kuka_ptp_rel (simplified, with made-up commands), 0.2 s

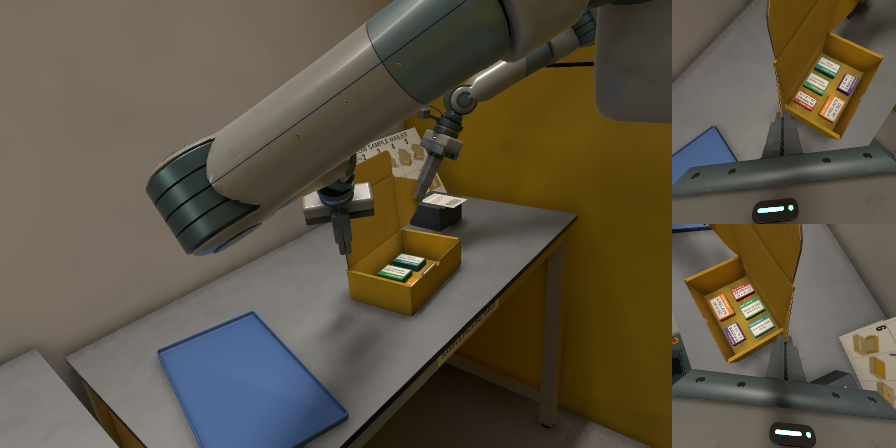R joints 73 41 -104 93 83 -37 -13, 646 -146 158, 20 45 -87, 90 -44 -2, 2. L joints 48 49 -78 114 43 -57 32, 573 169 158, 38 -32 -87, -61 -79 3, 2. Torso joints 924. Base. Camera -135 725 584, 74 -56 -38, -64 -76 -12

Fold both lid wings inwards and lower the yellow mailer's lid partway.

R: PTP_REL {A1 -7.13, A2 1.40, A3 7.54, A4 6.78, A5 -20.30, A6 -5.55, A7 22.45}
R: GRIP(0.0)
L: PTP_REL {A1 -3.72, A2 -3.24, A3 1.61, A4 3.21, A5 -10.66, A6 -8.63, A7 13.56}
L: GRIP(0.1)
